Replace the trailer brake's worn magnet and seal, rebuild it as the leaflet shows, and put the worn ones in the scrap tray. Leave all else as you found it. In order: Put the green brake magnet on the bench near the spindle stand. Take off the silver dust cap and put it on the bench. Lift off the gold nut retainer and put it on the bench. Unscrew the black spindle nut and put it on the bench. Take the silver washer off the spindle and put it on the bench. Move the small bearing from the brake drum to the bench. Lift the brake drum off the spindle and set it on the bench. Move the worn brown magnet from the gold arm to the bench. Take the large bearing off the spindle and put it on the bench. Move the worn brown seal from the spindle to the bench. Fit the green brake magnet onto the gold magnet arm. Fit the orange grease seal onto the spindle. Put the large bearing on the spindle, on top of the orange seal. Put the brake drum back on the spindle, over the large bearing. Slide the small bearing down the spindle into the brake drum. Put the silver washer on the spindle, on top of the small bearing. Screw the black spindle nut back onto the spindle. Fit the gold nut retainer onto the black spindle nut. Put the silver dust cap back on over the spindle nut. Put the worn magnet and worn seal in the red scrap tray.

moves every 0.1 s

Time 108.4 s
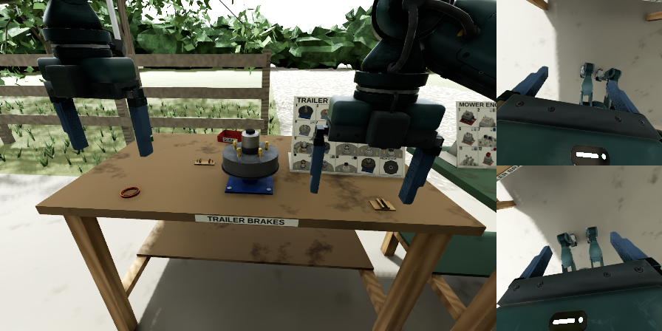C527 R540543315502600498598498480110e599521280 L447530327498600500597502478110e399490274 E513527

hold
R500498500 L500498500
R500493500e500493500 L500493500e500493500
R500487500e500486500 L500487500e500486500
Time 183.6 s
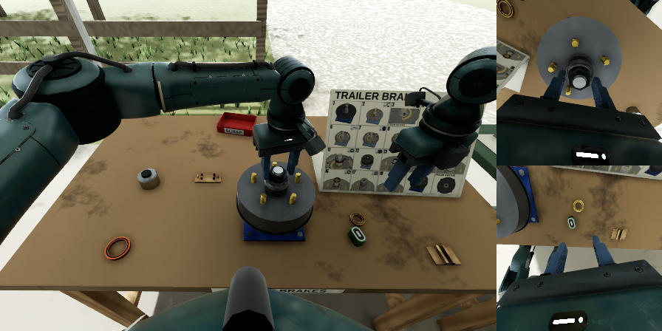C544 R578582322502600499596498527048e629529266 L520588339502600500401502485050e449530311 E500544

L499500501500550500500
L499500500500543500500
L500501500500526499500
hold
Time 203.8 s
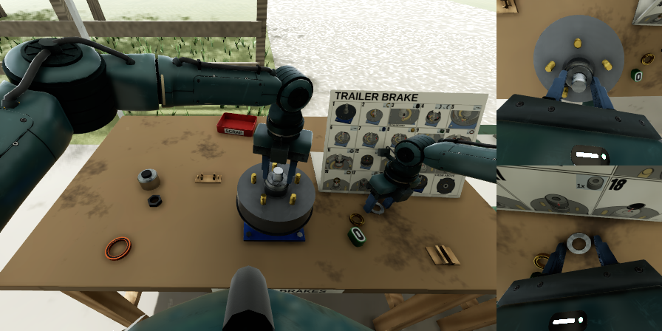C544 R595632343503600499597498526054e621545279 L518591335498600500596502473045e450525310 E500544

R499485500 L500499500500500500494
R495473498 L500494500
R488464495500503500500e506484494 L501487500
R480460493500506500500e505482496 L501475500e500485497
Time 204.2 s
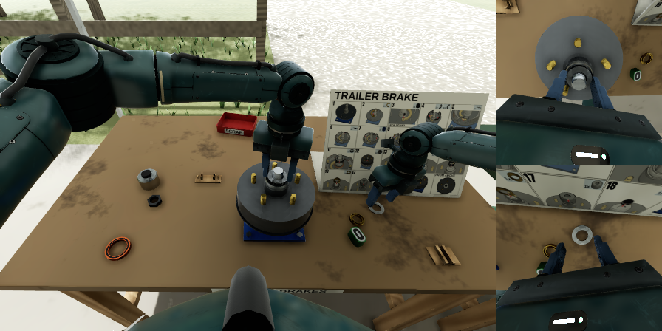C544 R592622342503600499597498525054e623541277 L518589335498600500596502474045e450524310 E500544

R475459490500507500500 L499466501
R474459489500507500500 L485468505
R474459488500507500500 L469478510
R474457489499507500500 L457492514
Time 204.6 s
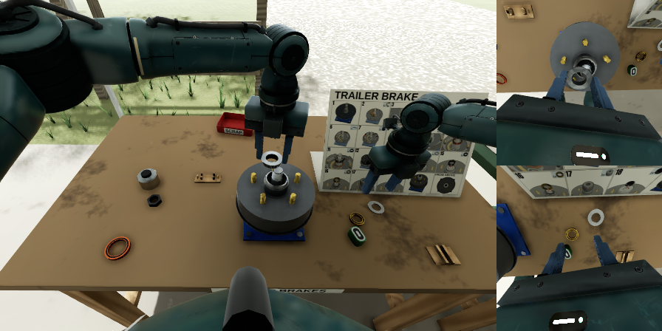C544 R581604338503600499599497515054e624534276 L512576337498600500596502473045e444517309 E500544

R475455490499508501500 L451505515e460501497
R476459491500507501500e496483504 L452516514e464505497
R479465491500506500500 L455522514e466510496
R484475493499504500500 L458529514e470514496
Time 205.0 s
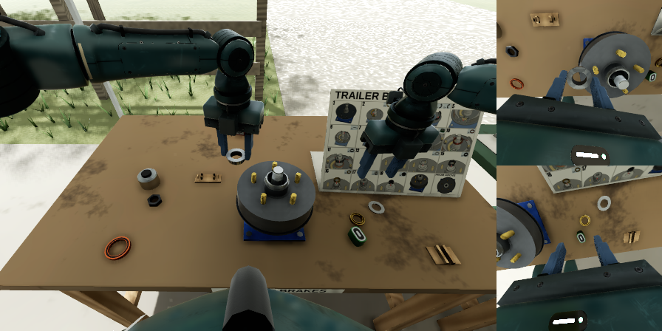C544 R571586334502600499600498504054e623528277 L491582344498600500596502473045e428520308 E500544

R490485496499503500500 L459532514
R495493499 L459534513
L459533512
L459533513
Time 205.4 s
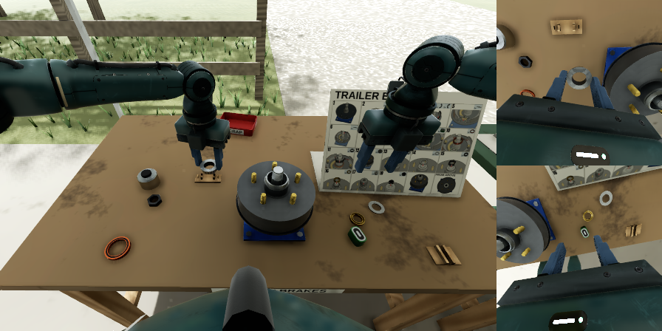C544 R568581333502600499600498501054e621526278 L474596349498600500596502473045e417527306 E500544

L458532514e482514494
L456532514
L456532515
L462533513
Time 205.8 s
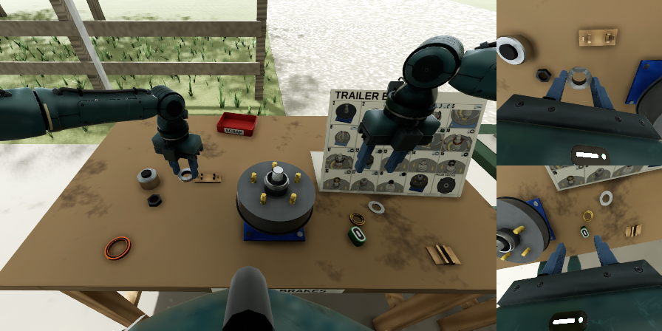C544 R568582333502600498600498501054e621526278 L455610356498600500596501473045e410535303 E500544

L472532510
L486530506
L496527502
L501520500
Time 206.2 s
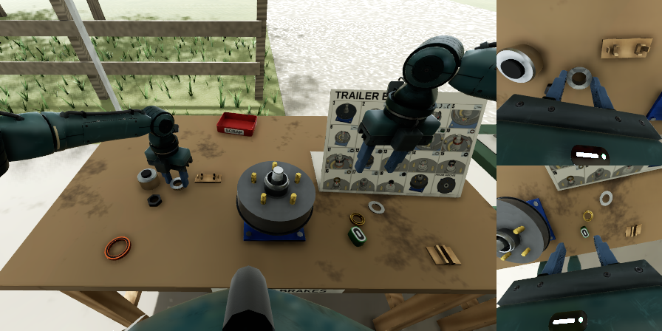C544 R568582333502600498600498501054e622526278 L447624358498600500596502473045e409543303 E500544

L502512500e504502501
L501505500
hold
hold
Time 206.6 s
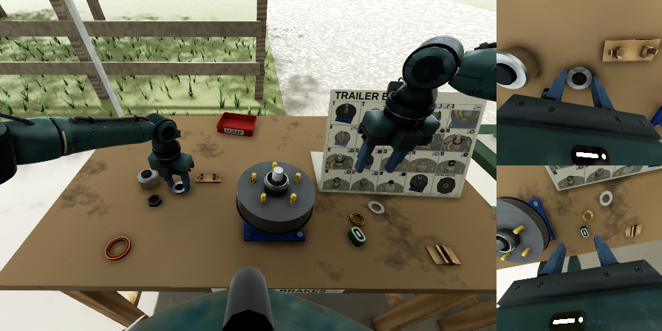C544 R568582333502600498600498501054e621526278 L448627359498600500596502473045e411544303 E500544

R497501500500497500540 L500500500500500500514
R494502500500494500540 L500500500500500500512
R490502501501490500536
R486503502501487500500 L500499500
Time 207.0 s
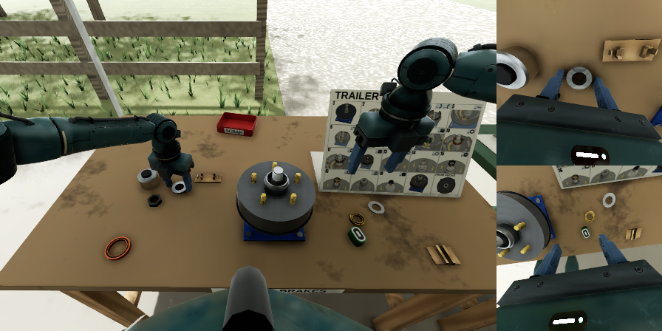C544 R566582333502600499599498510076e621526280 L448627359498600500596502473057e411544303 E500544

R482503501501484500500 L500492500
R480503500501482501500 L501484499500501500500
R480502500501482501500 L507478498502505499500
R481502501502483500500 L514475496503511499500
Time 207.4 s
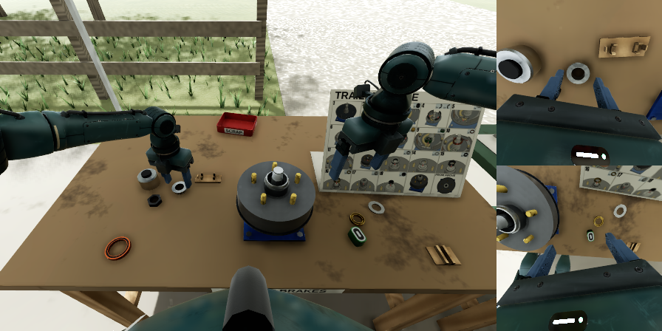C544 R558584333502600501594498535094e617527284 L449621358499600501596502470057e409541303 E500544

R480503501502482500500 L519477495503515499500
R481504500501482501500 L521482494504517498500
R481504500501482501500e492498508 L523483494504518497500
R481503500501483501500 L523482493504518497500
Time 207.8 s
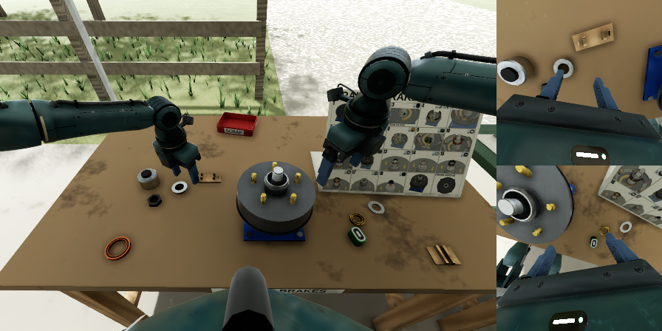C544 R549585333500600504581498559094e613527288 L457612356503600507586501448057e407536302 E500544

R480502500501483501500 L523482493504518497500
R480502501501482501500 L523483494504518497500e502491501
R480502501501482501500 L522483494503518497500
R480503501500483501500 L522483493503518496500
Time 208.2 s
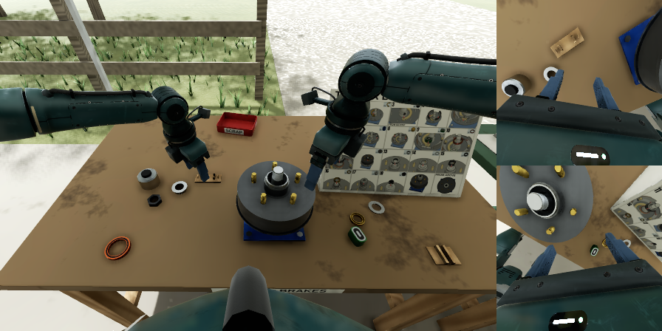C544 R540586333498600505563498578094e609527292 L467604354509599511568502427057e408532302 E500544

R479504501500483501500 L522483493503518496500
R480504501501482501500 L522483495503518496500
R483504501501483501500 L523483494502518496500
R486504501501486501500 L523483492502518496500
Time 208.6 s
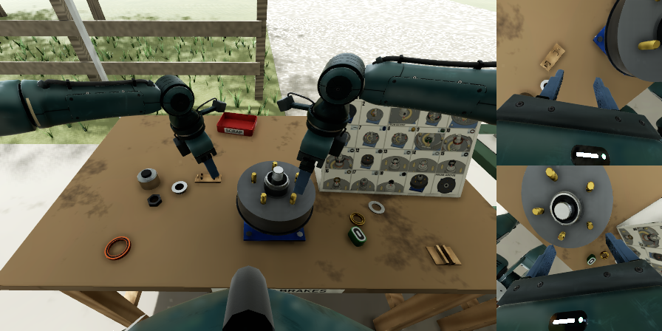C544 R533587333496600505543498590094e603529297 L475598352517598512549502413057e409531302 E500544

R490502500500490501500 L522483491502518495500
R494501500500494501500 L522483491501518495500e505494502
R497501500 L522484492501518495500e508496504
R499501500500499500500 L522486494501518495500
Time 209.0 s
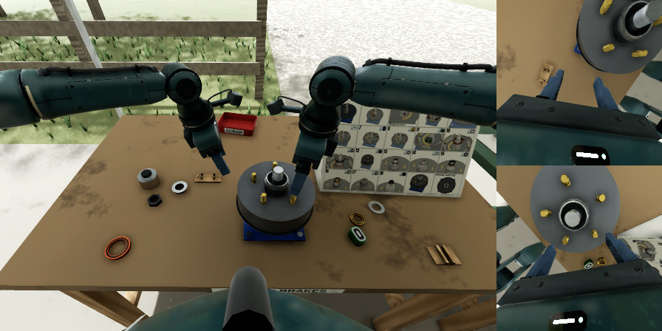C544 R529588333494600504531498595094e601530298 L485590349528596508520502402057e411530303 E500544

R500501500500499500500 L521489493500518495500
L521492491500518495500
R500500500 L522494491500518495500
L522497492500517495500
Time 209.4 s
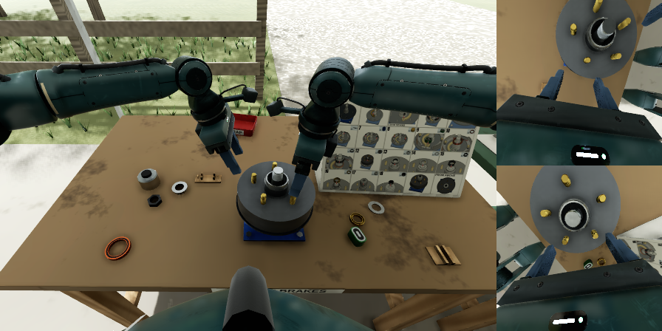C544 R529589333494600504530498595094e601530298 L495587346536593499493501400057e415532305 E500544

L520499492500516495500
L518500492499515496500
L513500494499511497500
L508500497499506498500
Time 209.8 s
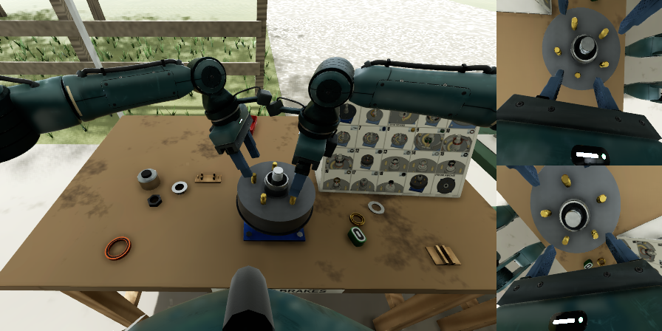C544 R529589333494600504530498595094e601530298 L503586343540591490472501404057e420535307 E500544

L504500499500503499500
L503500499
hold
L501500500500500500500
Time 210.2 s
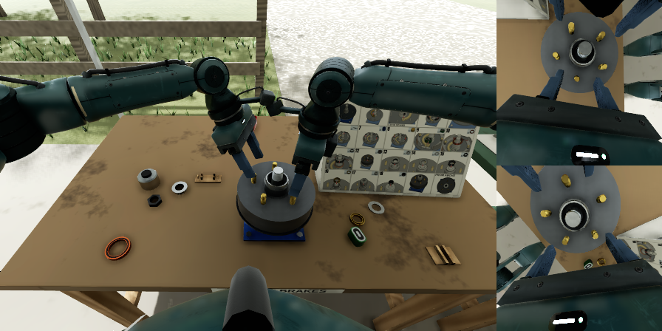C544 R529589333494600504530498595094e601530298 L504587343541591489469502405057e421536308 E500544

hold
hold
hold
R500507500 L501508500500500500470e501500500
R500515500e499505501 L502517500
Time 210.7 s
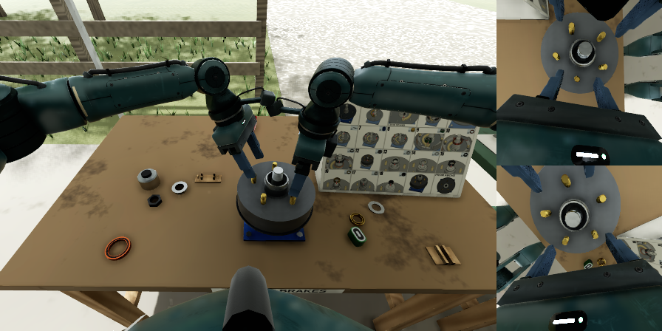C544 R529589333494600504530498595094e601530298 L504587343541591489469502405057e421536308 E500544

R500523500e499506501 L502524500
R500525499 L502526500
R500520499 L501521500
R500512501 L500512500
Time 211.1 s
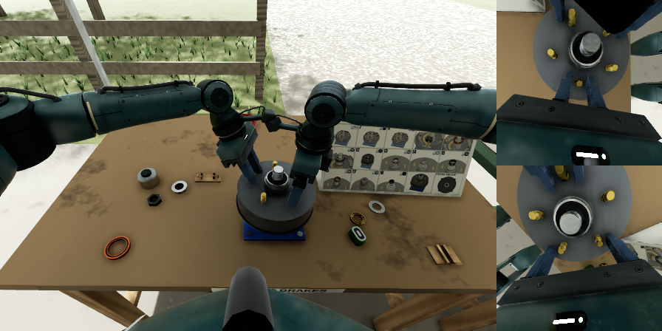C544 R529598333494600504530498595094e601533298 L505597343541591488469502405027e423540308 E500544

R500506501 L500505499
hold
R500500500
hold
hold
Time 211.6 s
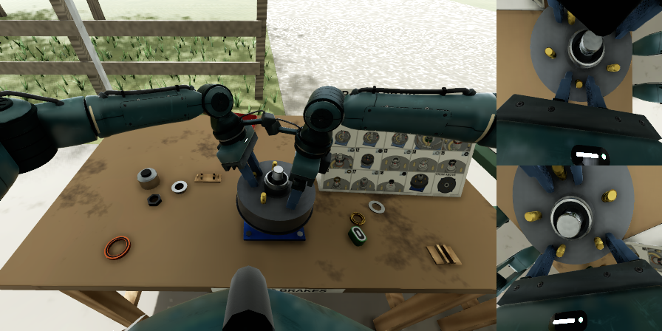C544 R529600333494600504530498595094e601534299 L505598343541591488469502405027e422541308 E500544

R500500500500500500473 L499500501500501500473
L499500501501502500500
hold
hold
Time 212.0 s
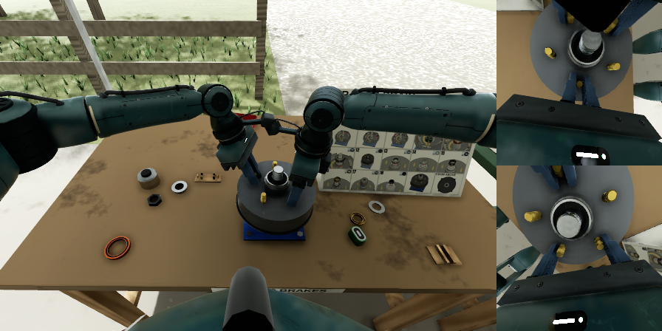C544 R529600333494600504530498595079e601534299 L505598343540591488468502405012e422541308 E500544

hold
R500499500 L500499500
R501496500 L499496501500499500500
R501491500 L499490501
R501482500 L499481500500499500500
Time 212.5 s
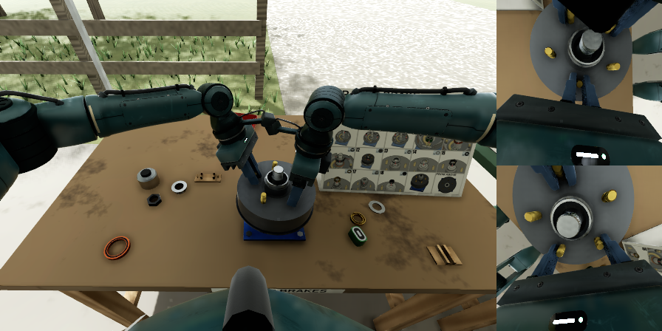C544 R529600332494600504530498596079e601534298 L505598342540591488468501405012e422541308 E500544

R502472500 L499470500e498484500
R501465500 L498463499e496480500
R501458501 L497456500e496477498
R502453501 L498451501e498480499
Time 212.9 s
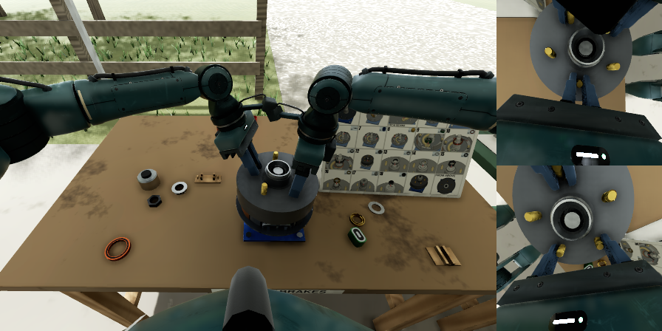C544 R529589332493600503529499596079e601529297 L505587342540591488469501405012e422535308 E500544

R502449501 L498445502e500478499
R500447501 L497445501e500475498
R495450500 L492448500e496476496
R479464497 L476462496e480484491
